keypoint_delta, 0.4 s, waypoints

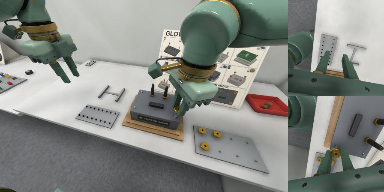R 107 237 185, 0 100 -1, -25 1 97, 23. L -261 191 293, 0 100 0, 27 0 96, 32. Base. Camera 1183, 0 70 71, 100 0 0

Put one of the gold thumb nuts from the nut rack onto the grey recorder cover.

R500505499499501506502500496 L500500500 B500500500
